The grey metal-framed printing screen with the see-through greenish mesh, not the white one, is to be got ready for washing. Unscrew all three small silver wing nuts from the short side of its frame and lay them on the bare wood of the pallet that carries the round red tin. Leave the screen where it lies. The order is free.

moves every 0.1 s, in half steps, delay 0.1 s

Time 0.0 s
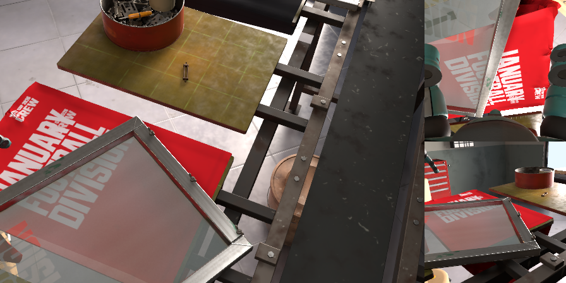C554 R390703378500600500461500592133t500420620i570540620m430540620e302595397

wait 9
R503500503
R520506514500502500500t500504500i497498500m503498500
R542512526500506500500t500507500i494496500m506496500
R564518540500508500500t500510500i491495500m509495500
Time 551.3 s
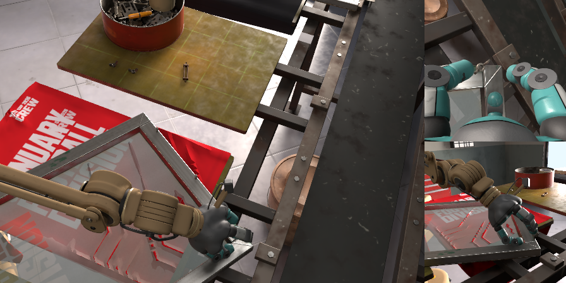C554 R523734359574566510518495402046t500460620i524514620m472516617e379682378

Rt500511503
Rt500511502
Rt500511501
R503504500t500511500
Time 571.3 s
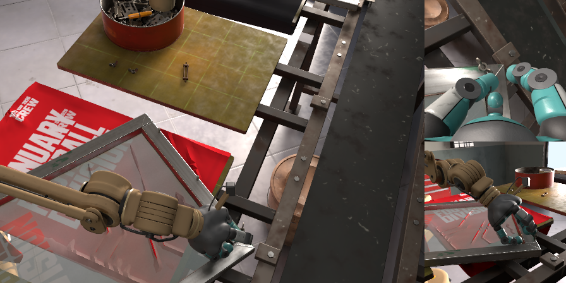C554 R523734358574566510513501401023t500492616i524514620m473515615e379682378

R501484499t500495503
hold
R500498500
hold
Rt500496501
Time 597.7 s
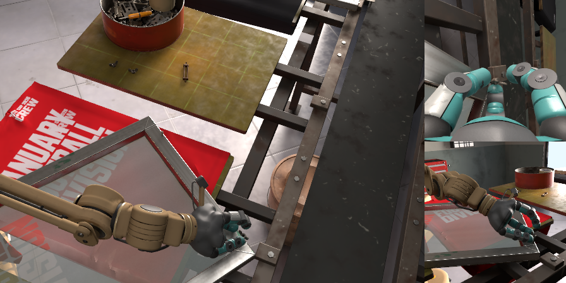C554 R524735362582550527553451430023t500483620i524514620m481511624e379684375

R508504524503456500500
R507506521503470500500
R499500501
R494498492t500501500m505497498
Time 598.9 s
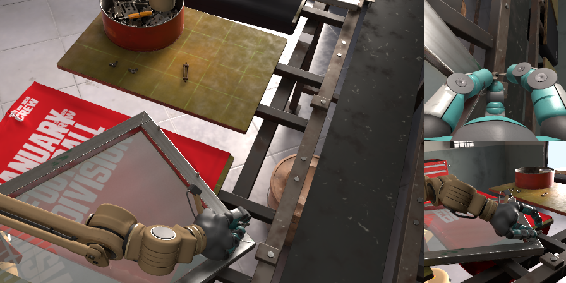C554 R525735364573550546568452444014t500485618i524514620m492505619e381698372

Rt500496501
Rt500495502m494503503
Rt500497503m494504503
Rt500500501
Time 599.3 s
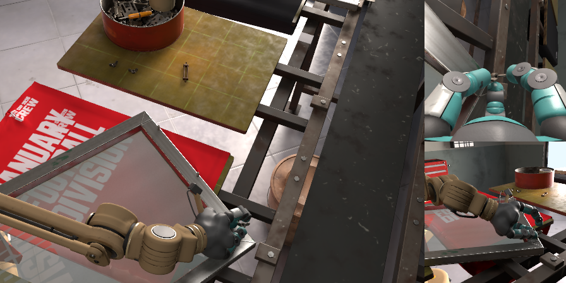C554 R525735365573550546568452444018t500482619i524514620m488507621e382698372

Rt500502500m494504503
Rm494504502
Rm494504502
Rm494504502
Rm494504502
Rm494504502
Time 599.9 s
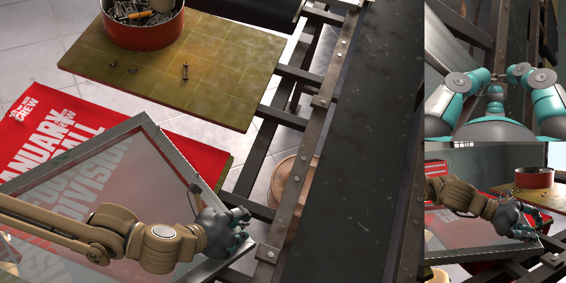C554 R525735365573550546568452444024t500482620i524514620m481511624e382698372

Rm494504502
Rm493504502
R499498504500510500500m493504502
R496498507501524501500m493504501
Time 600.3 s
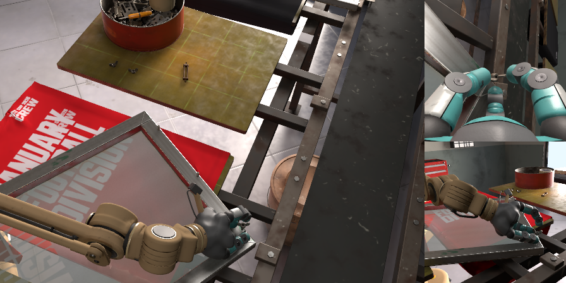C554 R525735365573550546568452444029t500482620i524514620m475515626e381695372

R495496511503532503500m493504501
R496496510504534501500m493504501
R497496506504534501500
R497496506503532503500
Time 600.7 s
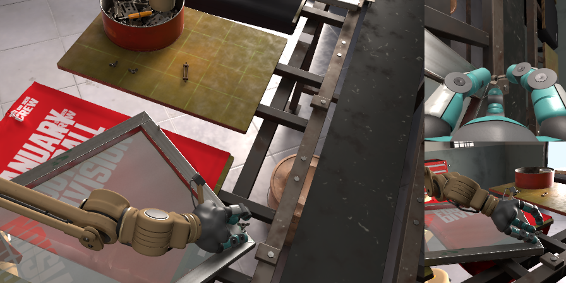C554 R524735366581550532556454431031t500482620i524514620m472516627e379683376

R499498504501532501500
R500498503503534500500
R501496501503534500500m495503501
R503496500504532501500
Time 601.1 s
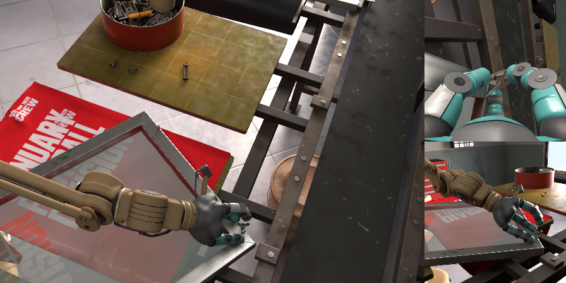C554 R524734367586550511535456417032t500482620i524514620m470517627e377675382

R501498501501522501500
R500498500500510500500m496502500
hold
Rm496502500
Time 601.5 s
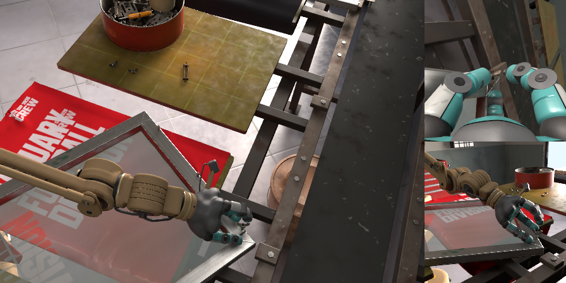C554 R524734367587550500525457413034t500482620i524514620m467519628e376674384

Rt500503500m496502500
Rt500507499m495503500
R500500500
Rt500504500
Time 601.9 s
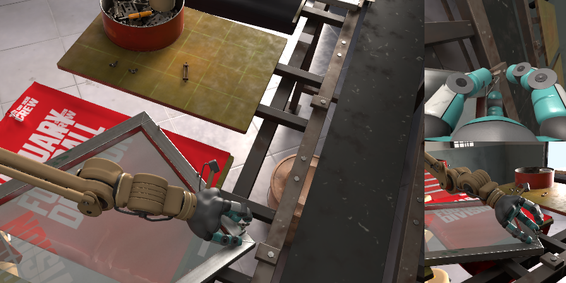C554 R524734367587550500525457413034t500486620i524514620m465520627e376674385

hold
hold
hold
hold
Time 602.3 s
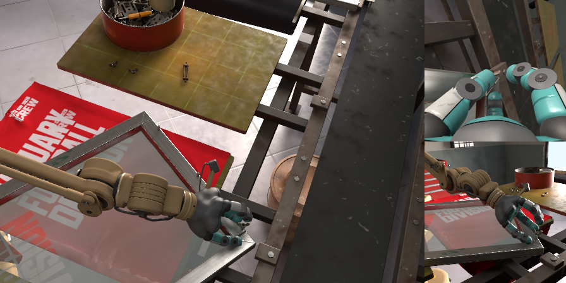C554 R524734367587550500525457413032t500488620i524514620m465520627e376674385

hold
hold
R500500497
R500500494
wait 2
Rt500499500
hold
Rt500500499m493504499
Rm500500499
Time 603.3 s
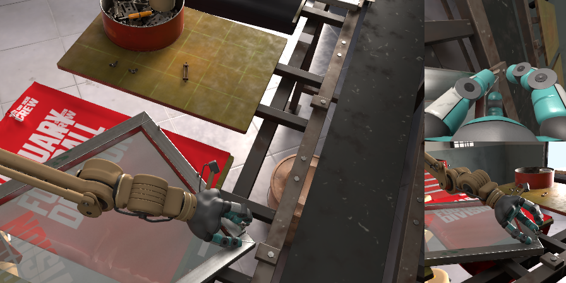C554 R524734366587550500525457413033t500487620i524514620m464521627e376674384

Rt500501499
Rt500502500
hold
R500500500t500504499m499501500
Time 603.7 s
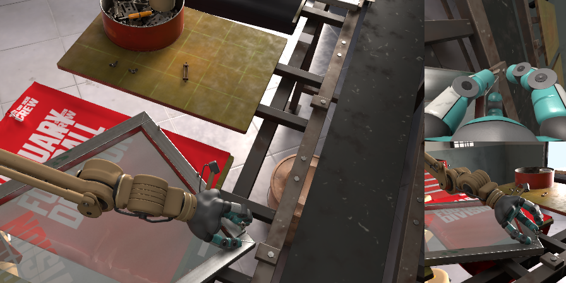C554 R525734366587550500525457413033t500488620i524514620m464521626e376674384

Rt500504498m498501499
Rt500502499
Rt500500499
Rt500498500
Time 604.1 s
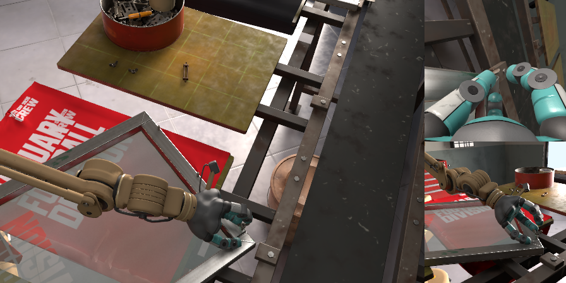C554 R525734366587550500525457413032t500490620i524514620m464521625e377674384

Rt500495501
Rt500496500m498501499
Rt500498500
Rt500501500m498501499
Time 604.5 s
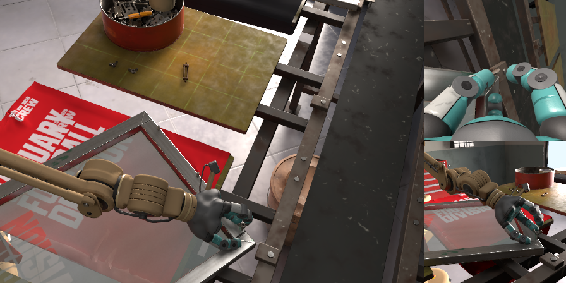C554 R525734366587550500525457413035t500486620i524514620m463521625e377674384

R500492503
R500484506t500502500m498501499
R497474506
R497472503
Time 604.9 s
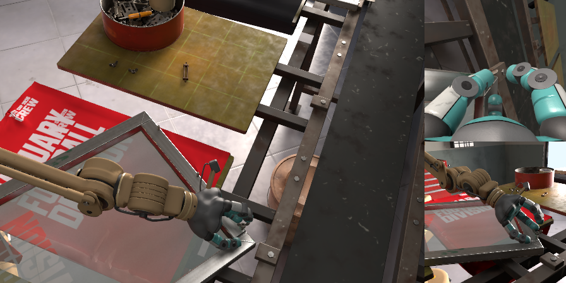C554 R525732367587550500525458413035t500487620i524514620m462522624e376673385

R499480501
hold
hold
hold
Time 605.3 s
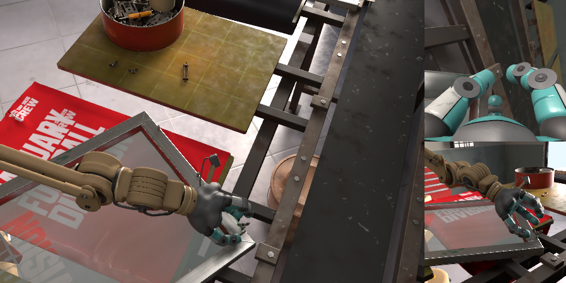C554 R525729367587550500525458413036t500488620i524514620m461522623e375672385

Rm502499498
Rm507496501
hold
Rm507496501
Rm507496501
Rm507496500
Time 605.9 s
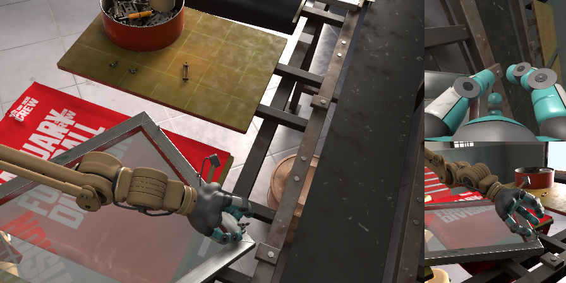C554 R525729367587550500525458413031t500488620i524514620m467519624e375672385

Rm507496500
Rm507496499
Rm508495499
Rm509495498
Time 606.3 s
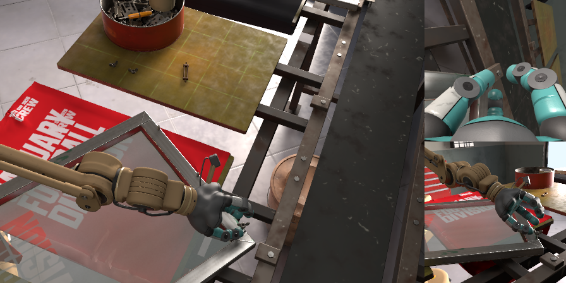C554 R525729367587550500525458413026t500488620i524514620m473515624e375672385

hold
Rm505497498
R500500500
R499508499494502500500
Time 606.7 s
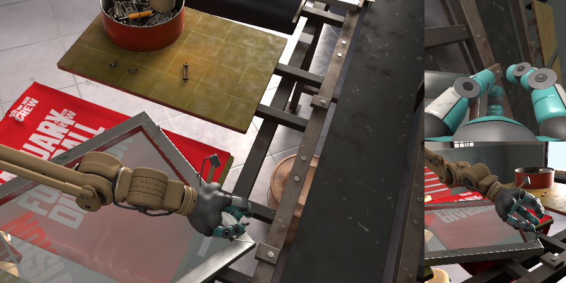C554 R525729367587550500525458413020t500488620i524514620m482511623e375672385

R500518497490502502500
R500522500492502500500
R499520499
R499512496500500500500
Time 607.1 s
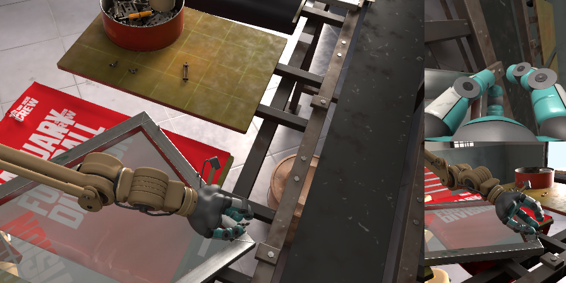C554 R525732367586550497524453415019t500488620i524514620m482510622e376673385

R500506494
hold
hold
R499498499
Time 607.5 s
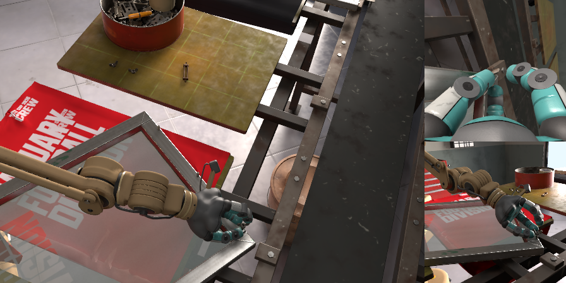C554 R525734366586550497524453415019t500488620i524514620m482510622e377674385

hold
Rt500503499
Rt500506498
Rt500508496m507496498
hold
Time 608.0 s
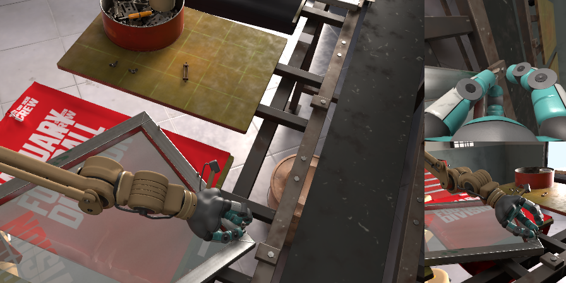C554 R525734366586550497524453415017t500490619i524514620m483510622e376674385

Rt500502499
Rt500496502m506496497
Rt500493503m506496497
Rt500490504m506496497
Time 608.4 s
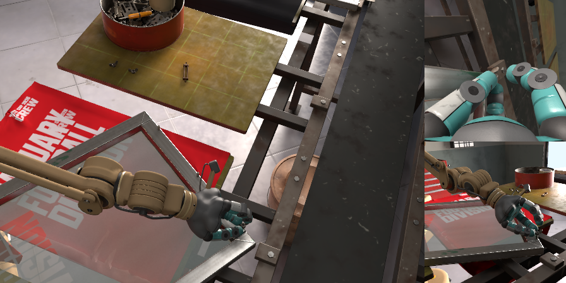C554 R524734366586550497524453415014t500489620i524514620m488507621e376674385

Rt500490503m506496497
hold
Rt500498500m507496496
Rt500505499m508496495
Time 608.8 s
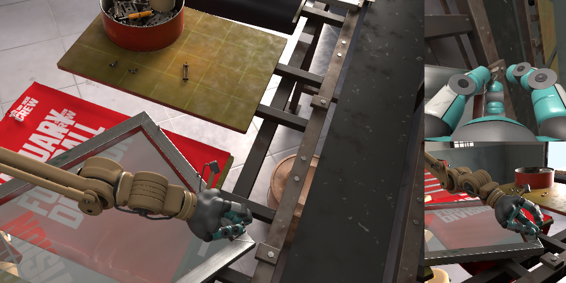C554 R525734366586550497524453415017t500481622i524514620m491505620e376674385

Rt500507498m508495494
Rm508495494
Rt500508496m508495494
Rt500511494m508495493
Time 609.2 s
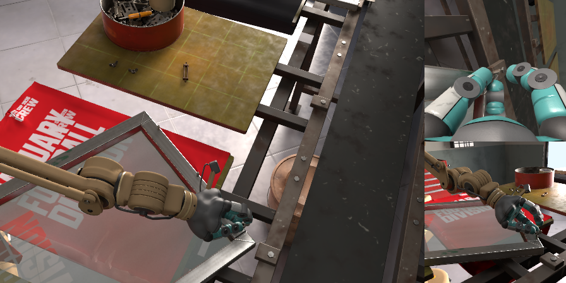C554 R525734366586550497524453415012t500484622i524514620m494503617e377674385

Rt500514492m509495493
Rt500516490
Rt500518488m506497495
Rt500519486m506497495
Rt500519485
Rm509495492
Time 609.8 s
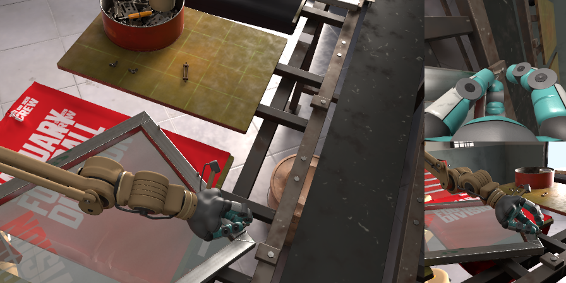C554 R525734366586550497524454415011t500488620i524514620m493504618e377674385

R499498499
R499498499
hold
hold
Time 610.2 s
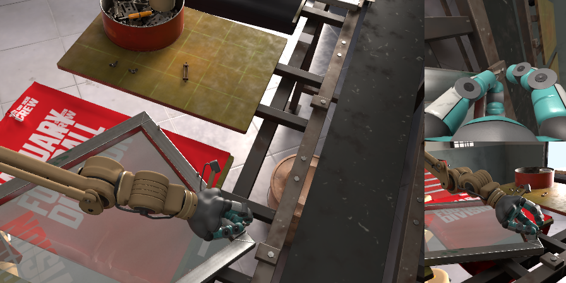C554 R525734366586550497524454415011t500489619i524514620m492505619e377674385

R496498496500486500500
R494498492500472500500
R494498489500466500500
R494498489500464500500
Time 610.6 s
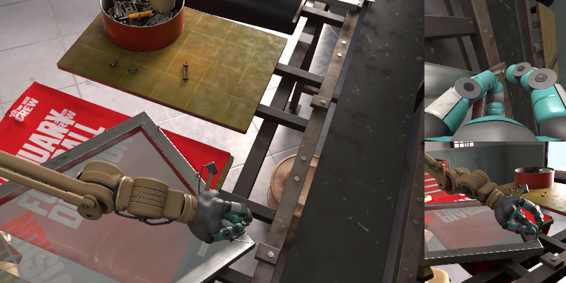C554 R524734365586550507534453418011t500490619i524514620m492505619e377676381

R493498490500464500500
R493498490500464500500
R494498492501464499500
R496498490501464499500
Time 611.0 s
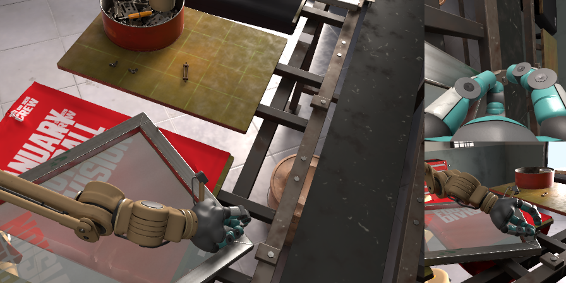C554 R524734364581551529554453430011t500490619i524514620m491505619e378682375

R496498490500464500500
R494498492500468500500
R494498494501480499500
hold
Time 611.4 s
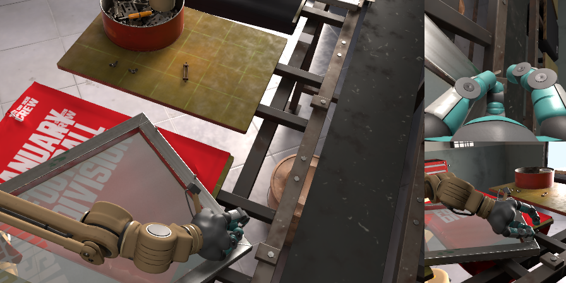C554 R523734363573551545567453443011t500490619i524514620m491505619e380693371

R496498499500496500500
hold
hold
hold
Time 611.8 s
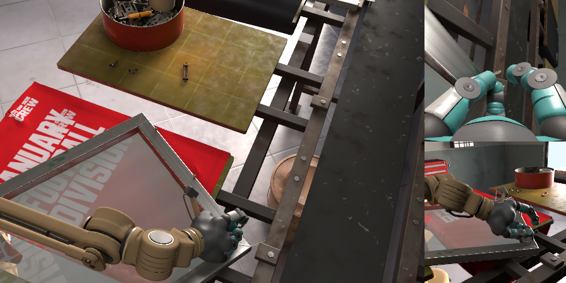C554 R523734362572550548570453445011t500490619i524514620m491505619e381697370

Rt500499501m502499499
Rt500499500m501500500
Rm499500499
Ri501501500m498501497
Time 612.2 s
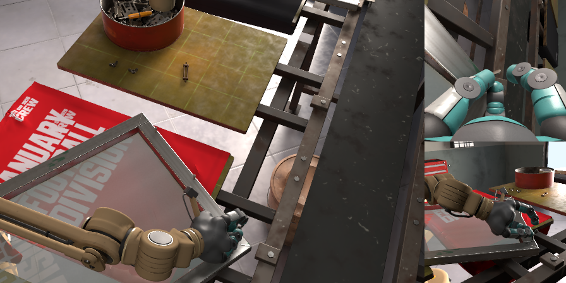C554 R523734362572550548570453445013t500488620i524514620m490506620e381697370

Rt500500499i502501500m496502498
Rt500499499m497502497
Rt500493500i505503500m493504498
Rt500485501i507504500m489506500
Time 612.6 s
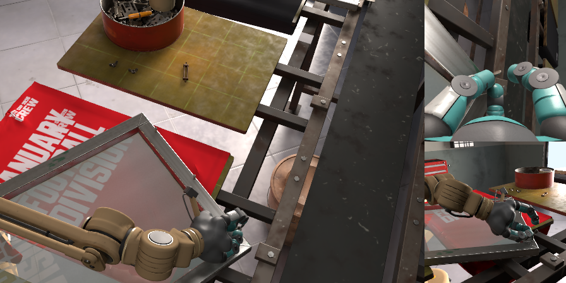C554 R523734362572550549570453446016t500487619i525515620m488507617e381697370

Rt500487500i509505500m486508502
Rt500485500i510506500m485509503
Rt500485500i511506500m486508503
Rt500487501i509505500m489507502
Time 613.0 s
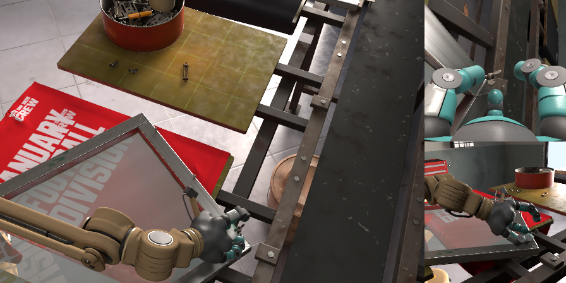C554 R523734362572550549570453445047t500470619i535520620m473516619e381697370

Rm493504501
Ri502501500
Rt500498500
Ri498499500
hold
Ri497498500
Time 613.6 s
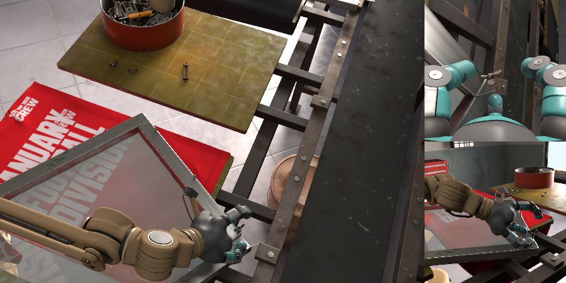C554 R523734362572550549570453445062t500461620i539523620m466520620e381697370

R500494500i497498500
R500486500i497498500
R499478501i497498500
R499474501i497498500
R499476499503508503500
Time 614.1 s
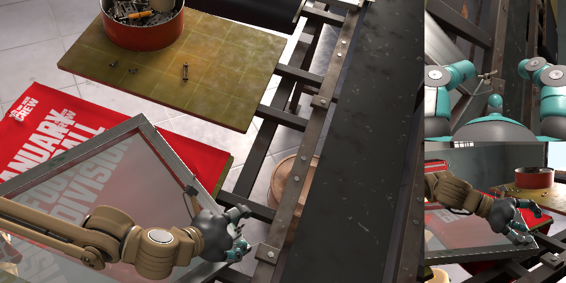C554 R523731362572550549570453446059t500461620i536521620m466520620e381696370

R499484496509518511500
R497488494513526515500
R499492496513530515500
R499496496513530515500
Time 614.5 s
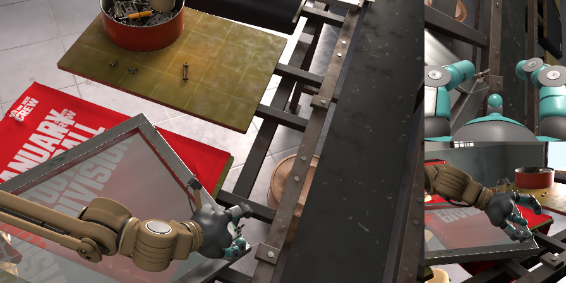C554 R523728361574553542564463433058t500461620i534520620m466520620e379687372

R497496494513530515500
R497498494514532514500
R499500496514532514500
R499502496514532514500
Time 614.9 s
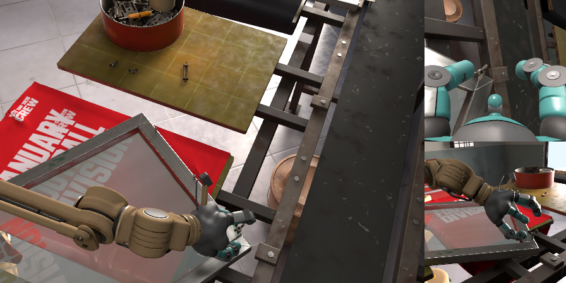C554 R522727360576557530551477417058t500461620i534520620m466520620e377681375

R497504494514530514500
R497504494516532512500
R499506496516532512500
R499510496516532512500
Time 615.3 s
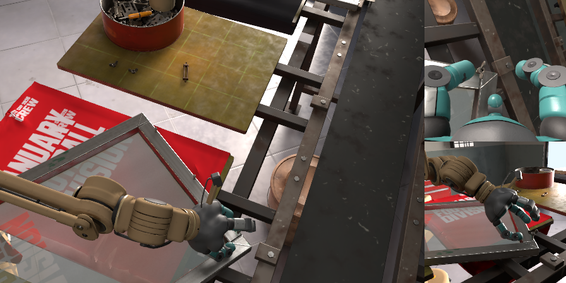C554 R522728359576562520531492405058t500461620i534520620m466520620e377679377

R499510496516532510500
R499506496513526507500
hold
R499500499
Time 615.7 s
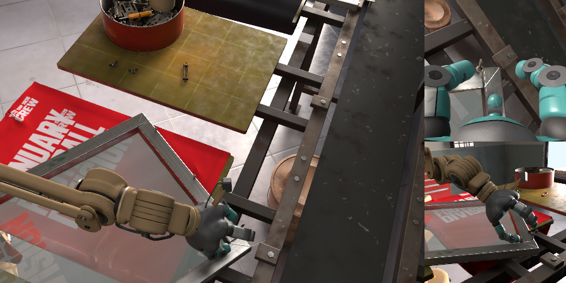C554 R522730358575565511512503401058t500461620i534520620m466520620e377678378

hold
hold
Rt500499500m505497500
hold
hold
